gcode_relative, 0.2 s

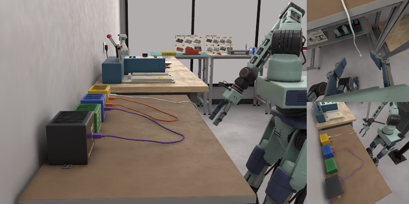R 231 -316 778, 58 1 -82, 1 -100 0, 90. Base. Camera 607 1280 1244, -4 -97 -23, -100 4 0

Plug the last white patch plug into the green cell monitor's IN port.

G91 G1 X15.1 Y1.3 Z-11.0 A0.0 B0.0 C0.0 S49.5
